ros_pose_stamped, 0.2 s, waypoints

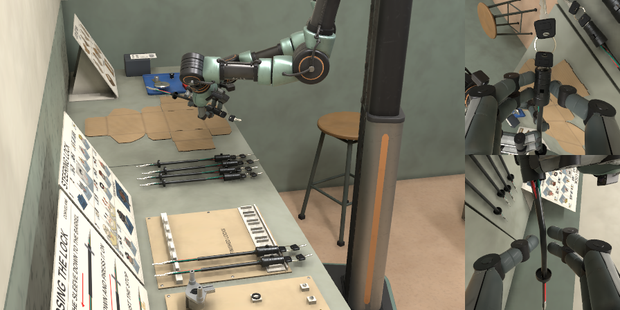R 479 13 178, 48 85 -21, 0 24 97, 10, tips 0 -14 145, 12 14 147, -12 13 147. L 404 66 165, -16 -67 -73, 46 60 -65, 15, tips 0 16 144, 12 -16 145, -12 -16 146. Base. Camera 212 1824 804, 7 -91 -41, -100 -8 1
right_pose: {position: {x: 0.4788, y: 0.0131, z: 0.1780}, orientation: {x: 0.156, y: 0.761, z: 0.598, w: 0.195}}
right_gripper: {position: 0.0101}
right_thumb: {thumb_x: 0.0000, thumb_y: -0.0136, thumb_z: 0.1454}
right_index: {index_x: 0.0115, index_y: 0.0138, index_z: 0.1466}
right_middle: {middle_x: -0.0115, middle_y: 0.0135, middle_z: 0.1469}
left_pose: {position: {x: 0.4041, y: 0.0659, z: 0.1650}, orientation: {x: 0.250, y: 0.895, z: -0.369, w: 0.012}}
left_gripper: {position: 0.0153}
left_thumb: {thumb_x: 0.0000, thumb_y: 0.0161, thumb_z: 0.1443}
left_index: {index_x: 0.0115, index_y: -0.0162, index_z: 0.1453}
left_middle: {middle_x: -0.0115, middle_y: -0.0164, middle_z: 0.1455}
base: {forward: 0.0000, left: 0.0000, turn_left: 0.000}

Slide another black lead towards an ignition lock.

right_pose: {position: {x: 0.4793, y: 0.0138, z: 0.1792}, orientation: {x: 0.157, y: 0.761, z: 0.598, w: 0.195}}
right_gripper: {position: 0.0126}
right_thumb: {thumb_x: 0.0000, thumb_y: -0.0153, thumb_z: 0.1454}
right_index: {index_x: 0.0115, index_y: 0.0141, index_z: 0.1466}
right_middle: {middle_x: -0.0115, middle_y: 0.0139, middle_z: 0.1469}
left_pose: {position: {x: 0.4037, y: 0.0658, z: 0.1648}, orientation: {x: 0.250, y: 0.895, z: -0.369, w: 0.012}}
left_gripper: {position: 0.0007}
left_thumb: {thumb_x: 0.0000, thumb_y: -0.0051, thumb_z: 0.1341}
left_index: {index_x: 0.0115, index_y: -0.0002, index_z: 0.1390}
left_middle: {middle_x: -0.0115, middle_y: 0.0013, middle_z: 0.1378}
base: {forward: -0.0001, left: -0.0002, turn_left: 0.000}
